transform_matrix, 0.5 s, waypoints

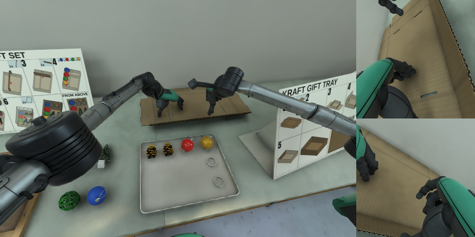R 565 -272 84, 6 -3 -100, 96 -27 7, 46, tips 15 5 122, 15 89 123, 6 43 74, -10 40 66, -22 39 60. L 636 -120 15, 11 1 -99, -25 97 -2, 96, tips 16 11 122, 21 -103 125, 4 -103 125, -12 -104 122, -28 -101 104. Base. Head -14 38. Camera 139 -19 484, 67 -19 -71, -24 -97 3
right matrix: 0.273 0.960 0.064 0.565 0.962 -0.272 -0.026 -0.272 -0.008 0.068 -0.998 0.084; gripper: 0.046; thumb: 0.015 0.005 0.122; index: 0.015 0.089 0.123; middle: 0.006 0.043 0.074; ring: -0.010 0.040 0.066; little: -0.022 0.039 0.060
left matrix: -0.961 -0.252 0.113 0.636 -0.253 0.967 0.009 -0.120 -0.112 -0.020 -0.994 0.015; gripper: 0.096; thumb: 0.016 0.011 0.122; index: 0.021 -0.103 0.125; middle: 0.004 -0.103 0.125; ring: -0.012 -0.104 0.122; little: -0.028 -0.101 0.104
base: 0.000 0.000 0.000
head: -0.243 0.664

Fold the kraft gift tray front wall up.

right matrix: 0.217 0.975 0.047 0.568 0.976 -0.216 -0.012 -0.259 -0.001 0.049 -0.999 0.082; gripper: 0.064; thumb: 0.016 -0.008 0.124; index: 0.015 0.101 0.125; middle: 0.007 0.044 0.074; little: -0.021 0.039 0.059
left matrix: -0.962 -0.254 0.101 0.633 -0.254 0.967 0.021 -0.117 -0.103 -0.006 -0.995 0.005; gripper: 0.095; thumb: 0.018 0.006 0.123; middle: 0.004 -0.105 0.127; little: -0.028 -0.103 0.104
